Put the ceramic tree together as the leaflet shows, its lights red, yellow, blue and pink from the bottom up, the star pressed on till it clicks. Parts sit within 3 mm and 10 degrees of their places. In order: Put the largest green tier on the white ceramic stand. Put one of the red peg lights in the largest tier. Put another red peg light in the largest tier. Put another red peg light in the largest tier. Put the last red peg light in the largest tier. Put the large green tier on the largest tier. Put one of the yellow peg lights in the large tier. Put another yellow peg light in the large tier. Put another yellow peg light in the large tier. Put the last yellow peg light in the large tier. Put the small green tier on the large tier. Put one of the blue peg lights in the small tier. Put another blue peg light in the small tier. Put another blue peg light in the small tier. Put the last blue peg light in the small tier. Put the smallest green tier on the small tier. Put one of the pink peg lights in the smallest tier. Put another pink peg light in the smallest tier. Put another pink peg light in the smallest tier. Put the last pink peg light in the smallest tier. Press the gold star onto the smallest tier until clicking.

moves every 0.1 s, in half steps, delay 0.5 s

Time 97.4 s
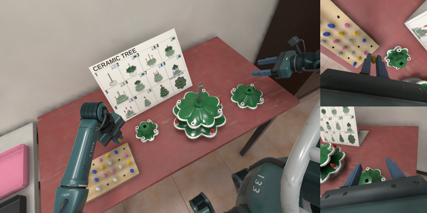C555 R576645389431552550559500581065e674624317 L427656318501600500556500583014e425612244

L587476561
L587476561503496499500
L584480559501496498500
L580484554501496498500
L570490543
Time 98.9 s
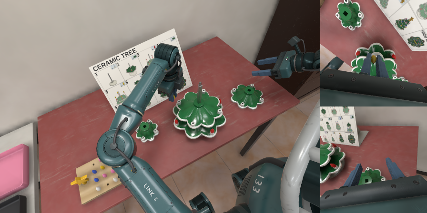C555 R576645389431552550559500581065e674624317 L485643353501600499549500587014e452599288

hold
L501506498
L502512497
L499514497
L498514499
L500514500
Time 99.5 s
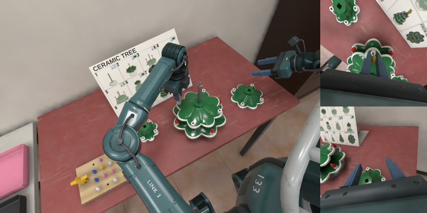C555 R576645389431552550559500581065e674624317 L489645355501600500549500587014e455600291

L500514500
L500512500
L500512500
L500512500
L498512499
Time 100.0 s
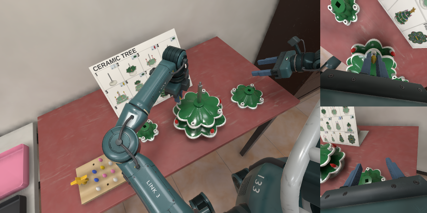C555 R576645389431552550559500581065e674624317 L489648354501600499549500587014e454601291

hold
L500502500
hold
hold
L500502500500500500514
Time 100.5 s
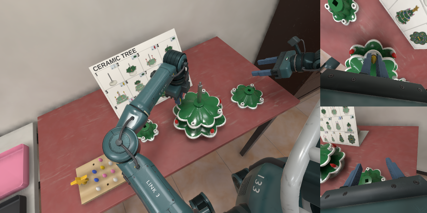C555 R576645389431552550559500581065e674624317 L489651354501600500549500587014e453602291

hold
hold
hold
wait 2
L500492500
L500482500
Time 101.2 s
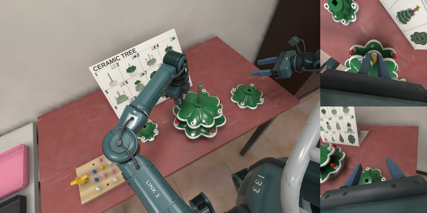C555 R576645389431552550559500581065e674624317 L489652354501600500549500587024e453603291

L500466500
L496456500
L479458492500502500500
L456472483500504500500
L430490473500508500500
L414502465500510500500e449502449
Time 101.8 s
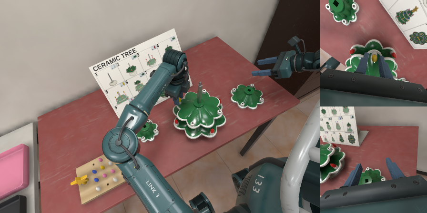C555 R576645389431552550559500581065e674624317 L489649354501600500549500587028e453602291

L406510458498510499500
L405514456498508499500
L408520450500508500500
L410522447500508500500
L413524444499508502500
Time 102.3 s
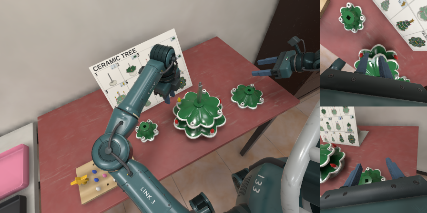C555 R576645389431552550559500581065e674624317 L478642350501600500552499585028e449599286

L414526442499508502500
L415526443500508500500
L415524443500508500500
L415524443500506500500
L414524442500506500500e482514436
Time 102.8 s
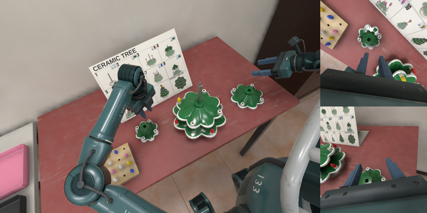C555 R576645389431552550559500581065e674625317 L454647338502600500559499581028e435603270

L414524442499508502500
L416524446499508502500
L421528449500506500500
L426534452500506500500
L449548465
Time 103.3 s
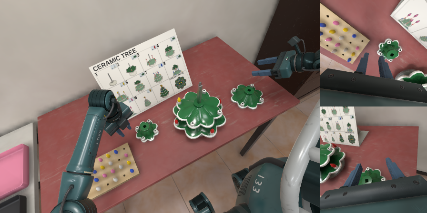C555 R576645389431552550559500581065e674624317 L431653322502600500564499577028e427609252

L473560482
L490562494
L498554499500502500500
L501544503
L502536501
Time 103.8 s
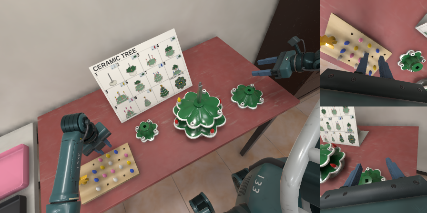C555 R576644389431552550559500581065e674625317 L411661309502600499569499573028e424614237

L502526501
L500518500
L499510502
hold
hold
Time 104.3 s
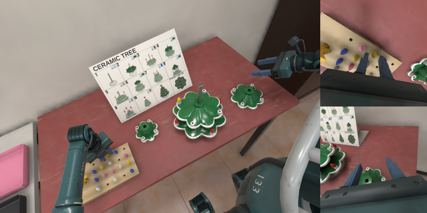C555 R576645389431552550559500581065e674625317 L409675308502600499570499572028e424619235

L500500500500500500496
hold
L500500500500500500496
hold
L500500500500500500496
hold
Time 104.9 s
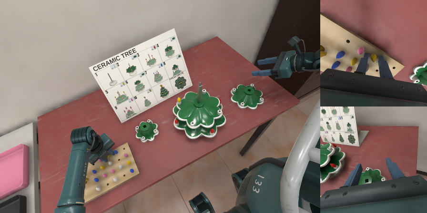C555 R576645389431552550559500581065e674625317 L409678308502600499570500572028e423620235

L500500500500500500496
hold
L500500500500500500496
hold
L500500500500500500496
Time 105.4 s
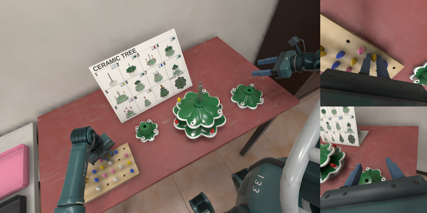C555 R576645389431552550559500581065e674625317 L409678308502600499570500572016e423620235

L500500500500500500505
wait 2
L500494500
L501484498
L501474498
L500466500
L500454500e501480503
L502442501
L505426503
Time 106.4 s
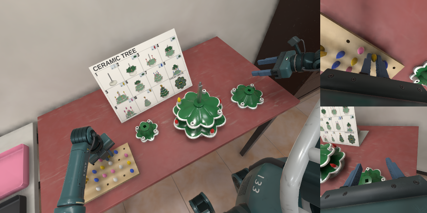C555 R576645389431552550559500581065e674625317 L409678308502600499570500572014e423620235

L513418510
L537426524500498500500
L561440538
L575462549497496501500
L582476553e512476554
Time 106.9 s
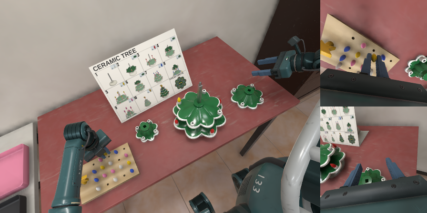C555 R576644389431552550559500581065e674624317 L409668308502600499570500572014e424616235

L586482558500496500500
L586480558
L586478558501498498500
L587480556501496498500
L586480555
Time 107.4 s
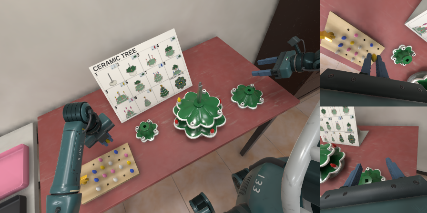C555 R576645389431552550559500581065e674624317 L420651315501600499568500573014e425611243

L586478555500496500500
L583478556
L584480559500498500500e548474568
L585482560
L584484559502502501500
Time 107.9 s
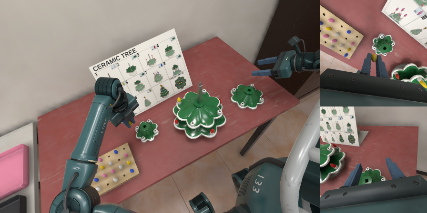C555 R576644390431552550559500581065e674625317 L443646330501600499566500575014e430605259

L584486559500512500500
L580490561501520498500
L573494562501528498500
L563498558502534501500
L557500552502536501500
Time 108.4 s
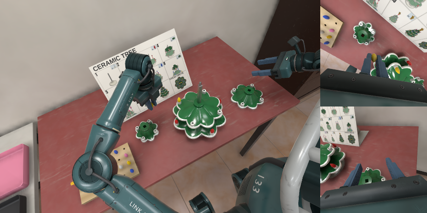C555 R576644389431552550559500581065e674624317 L465640345501600498564501577014e442599277

L551500547502536501500
L545502538501536498500
L543502530501538498500
L539504516502536501500
L537504508502536501500
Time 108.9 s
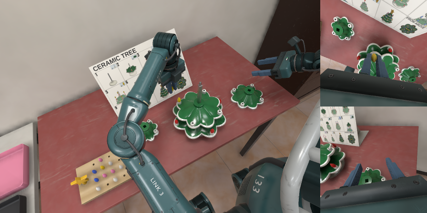C555 R576645389431552550559500581065e674624317 L485638361501600498578500562014e460598294

L536504503500536500500
L536504503500536500500
L537506501500536500500
L535504500500536500500
L535504500501536498500
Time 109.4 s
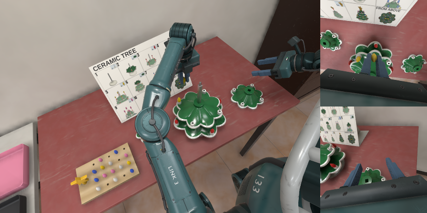C555 R576645389431552550559500581065e674624317 L496638371501600498594500533014e474599302

L532504500501534498500
L527506497500532500500
L524510495500528500500
L520516486500522500500
L516522481500516500500
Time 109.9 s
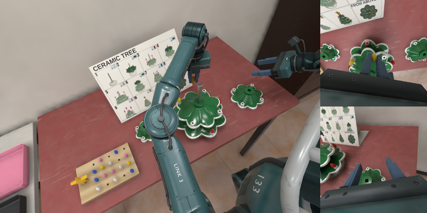C555 R576645389431552550559500581065e674624317 L506639372500600498600500501014e479600304

L511520481500512500500
L508514486498508499500
L504506493
hold
L500500500
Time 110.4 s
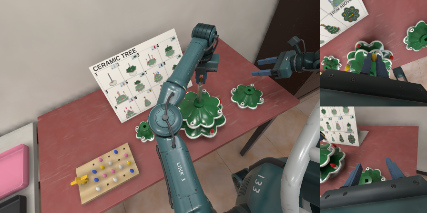C555 R576645389431552550559500581065e674624317 L513642371500600499597500474014e481601305

hold
L500502500
L504506498
L505510496
L505512496
L501514498
L501514498
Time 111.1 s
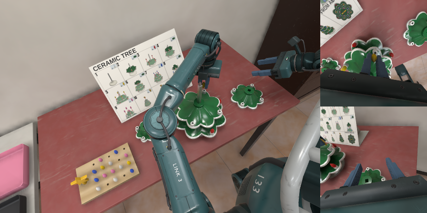C555 R576645389431552550559500581065e674624317 L515645368500600498595499468014e478602305

L500514500
L500512500
L500514500
L500512500
L500510500
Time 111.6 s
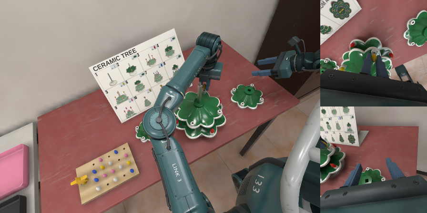C555 R576645389431552550559500581065e674624317 L516647368500600498595500468014e477603305

L500506500
hold
hold
L500502500500500500515
L500502500500500500514
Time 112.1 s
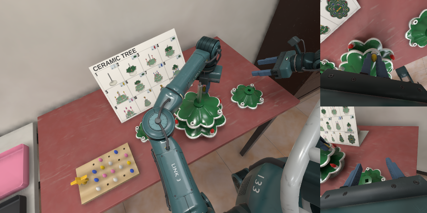C555 R576645389431552550559500581065e674624317 L516651368500600498595499468014e476605305

hold
hold
hold
hold
hold
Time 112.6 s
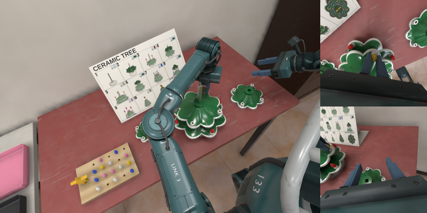C555 R576645389431552550559500581065e674624317 L516652368500600498595499468019e476605305

hold
L498494499
L498484499
L500466500
L499454502
L491456504500492500500
L481468505500482500500
L474482508502472501500
L468492511502466501500
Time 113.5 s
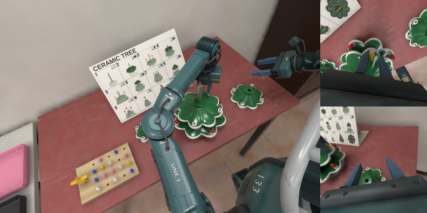C555 R576645389431552550559500581065e674625317 L516650368500600498595500468028e476605305

L462496513500462500500
L461498512500462500500
L463498511499462502500
L463496511499464502500
L463496508500464500500
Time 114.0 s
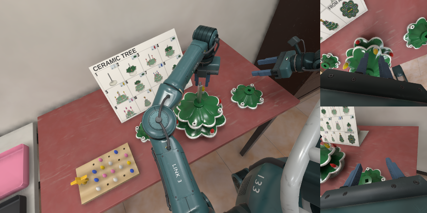C555 R576645389431552550559500581065e674624317 L513641368500600499598500479028e477600304

L457498502502462501500
L451498489502462501500
L441498474500462500500
L430498457500464500500
L422500443500464500500
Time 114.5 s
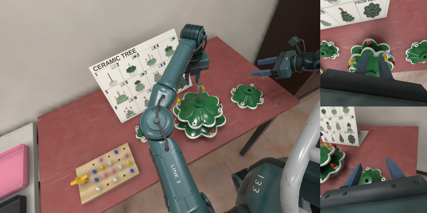C555 R576645389431552550559500581065e674624317 L503640371500600498599500513028e476600303

L419502436500470500500
L419506433498478499500
L415510431498488499500
L415514431500498500500e431506424
L417518432500508500500
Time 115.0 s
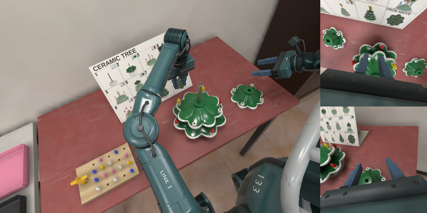C555 R576645390431552550559500581065e674624317 L488640365500600499589500546028e464599297

L419520436498514499500
L419522436497516501500
L419524436499518502500
L419524433500518500500
L419524433500518500500
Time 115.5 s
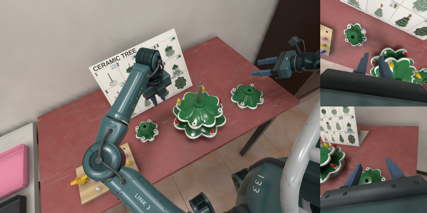C555 R576645389431552550559500581065e674625317 L467642348500600500580500560028e443601279

L418522435499518502500
L419522436497518501500
L419522433498516499500
L419524433500516500500e487516427
L418522435500518500500
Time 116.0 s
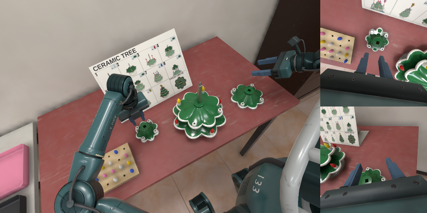C555 R576645389431552550559500581065e674625317 L445647331500600500588500548028e430606259

L417522437499518502500
L420526439499516502500
L427530443500516500500
L448544458500512500500
L470558475
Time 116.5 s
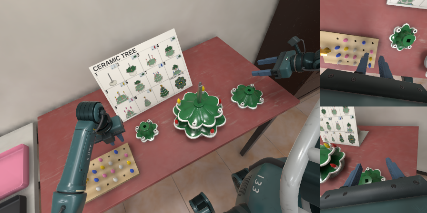C555 R576644389431552550559500581065e674625317 L424654314500600499594500534028e424612240

L487562490
L497558498
L500548500500502500500
L500538500
L500526500500500500500
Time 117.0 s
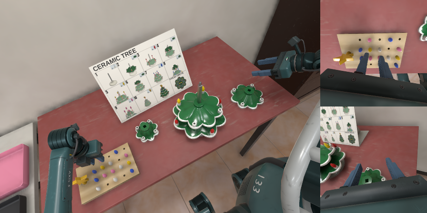C555 R576645389431552550559500581065e674624317 L405662299500600499598500520028e424617226

L500520500
hold
hold
L500500500
L500500500500500500496
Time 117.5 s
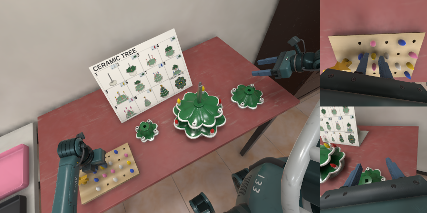C555 R576645389431552550559500581065e674624317 L403675298500600499598500518028e424620225

hold
L500500500500500500496
hold
L500500500500500500496
hold
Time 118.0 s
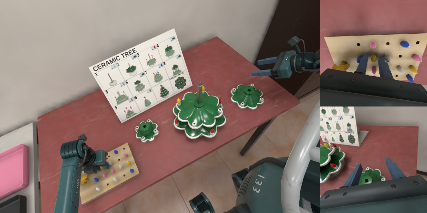C555 R576645389431552550559500581065e674624317 L403678298500600499598500519027e424621225

L500500500500500500496
hold
L500500500500500500496
hold
L500500500500500500496
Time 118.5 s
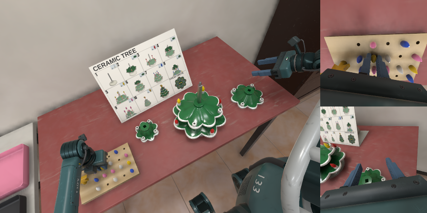C555 R576645389431552550559500581065e674624317 L403678298500600499598500519016e424621225

L500500500500500500505
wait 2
L500494500
L500484500
L500474500
L500466500
L500454500
L503444499
L506428501e501478505
L516420505
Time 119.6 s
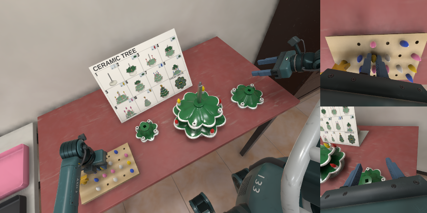C555 R576645389431552550559500581065e674624317 L403676298500600499598500519014e424621225

L540428512
L569444517
L588464524
L598478528
L599486526
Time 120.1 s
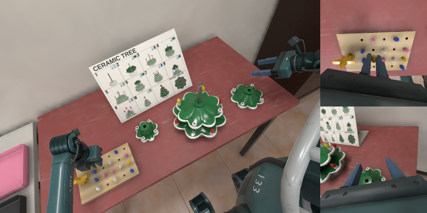C555 R576645389431552550559500581065e674624317 L404663298500600499598500519014e424618225

L600488524e502482532
L600488527e504478540
L599488529e505478547
L599486529e508478553
L599486529e510476557
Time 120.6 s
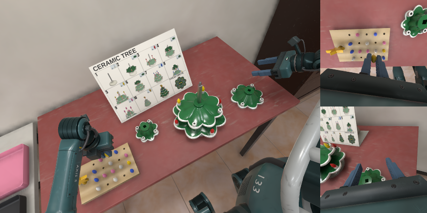C555 R576645389431552550559500581065e674624317 L422650303499600499598501519014e424614230

L599486529e514474562
L598484528
L599486529
L598488528
L592488524
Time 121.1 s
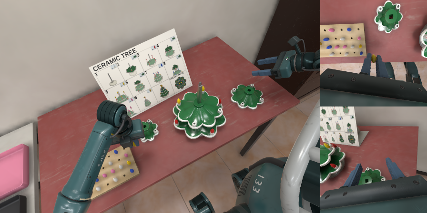C555 R576644389431552550559500581065e674624317 L448647310499600499598501519014e425608241

L586488523
L572494524e534478553
L558500523e532482544
L551506523e529490541
L547510526e528494540
